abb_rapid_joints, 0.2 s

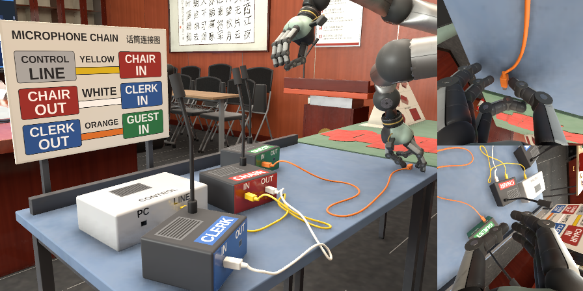R joints 109 19 -88 69 -64 20 104, 690 40 1118, 27 57 -78, 59 54 60, 4, tips 0 -12 145, 23 10 147, 0 10 147, -23 10 147. L joints 82 -6 -97 87 -67 11 -19, 337 -195 798, -33 -26 -91, 89 -40 -21, 25, tips 0 6 143, 23 -57 147, 0 -37 147, -23 19 112. Torso joints 662. Base. Camera 496 1141 1135, 33 -92 -22, -94 -33 0
T_ROB_R: MoveAbsJ [108.6,18.7,-87.6,69.4,-64.2,19.8,104.1], vmax, fine, tool0;
T_ROB_R: g_MoveTo 4.4;
T_ROB_R: Set_thumb [0.0,-11.9,145.0];
T_ROB_R: Set_index [23.0,9.9,146.8];
T_ROB_R: Set_middle [0.0,10.2,146.9];
T_ROB_R: Set_ring [-23.0,9.9,146.8];
T_ROB_L: MoveAbsJ [81.7,-6.1,-97.4,86.8,-66.6,10.5,-18.7], vmax, fine, tool0;
T_ROB_L: g_MoveTo 24.8;
T_ROB_L: Set_thumb [0.0,5.6,143.1];
T_ROB_L: Set_index [23.0,-57.0,146.8];
T_ROB_L: Set_middle [0.0,-36.9,147.2];
T_ROB_L: Set_ring [-23.0,19.3,112.2];
Set_torso [662.2];
Set_base [0.0,0.0,0.0];

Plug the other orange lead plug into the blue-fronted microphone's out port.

T_ROB_R: g_MoveTo 4.2;
T_ROB_R: Set_thumb [0.0,-12.5,145.3];
T_ROB_R: Set_index [23.0,10.2,146.9];
T_ROB_R: Set_ring [-23.0,10.2,146.9];
T_ROB_L: MoveAbsJ [81.5,-6.1,-97.6,86.9,-66.6,10.4,-18.6], vmax, fine, tool0;
T_ROB_L: g_MoveTo 25.0;
T_ROB_L: Set_thumb [0.0,6.2,143.5];
T_ROB_L: Set_index [23.0,-57.4,146.8];
T_ROB_L: Set_middle [0.0,-36.5,147.1];
T_ROB_L: Set_ring [-23.0,19.0,111.9];
Set_base [0.1,0.1,0.0];
